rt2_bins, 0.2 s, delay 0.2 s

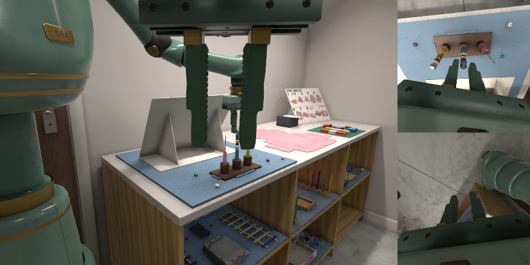R 417 -168 1102, 0 0 -100, -100 -8 0, 26. L 419 474 966, -1 0 -100, -85 -53 1, 21. Base. Camera 430 -345 1142, -18 96 -23, 98 18 0

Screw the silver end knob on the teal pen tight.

0 128 128 128 128 128 128 196 128 128 128 128 128 176 206 128 128 128
